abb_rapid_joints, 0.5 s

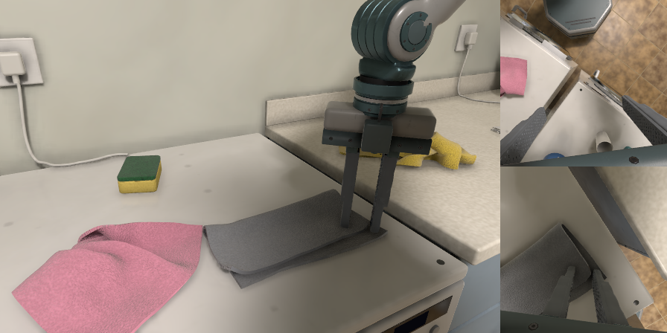R joints 23 106 -69 133 -112 48 126, 255 -536 21, 0 0 -100, -100 -3 0, 30. L joints 100 11 -85 88 -81 97 -102, 593 -36 288, 0 0 -100, 0 100 0, 128. Torso joints 762. Camera 279 -72 307, 27 -86 -42, -95 -30 1
T_ROB_R: MoveAbsJ [23.4,106.4,-68.7,132.8,-111.5,47.8,126.4], vmax, fine, tool0;
T_ROB_R: g_MoveTo 29.8;
T_ROB_L: MoveAbsJ [99.6,10.5,-84.8,87.9,-80.8,97.2,-101.6], vmax, fine, tool0;
T_ROB_L: g_MoveTo 128.0;
Set_torso [761.8];

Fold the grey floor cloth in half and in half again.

T_ROB_R: MoveAbsJ [23.8,105.0,-67.0,131.9,-110.5,49.6,126.1], vmax, fine, tool0;
T_ROB_R: g_MoveTo 9.7;
